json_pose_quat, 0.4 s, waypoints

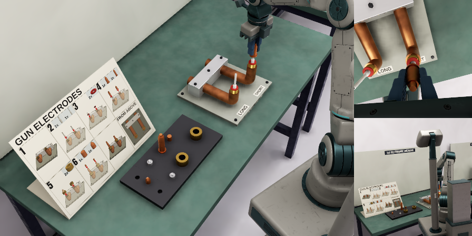R 553 -125 1009, -1 0 -100, 11 -99 0, 20. Camera -264 745 1979, 55 -37 -75, -58 -82 -3
{"arm": {"position": [0.553, -0.125, 1.009], "rotation": [0.001, 0.999, 0.054, -0.003], "gripper": 0.020}}

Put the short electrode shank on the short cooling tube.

{"arm": {"position": [0.553, -0.125, 0.979], "gripper": 0.000}}
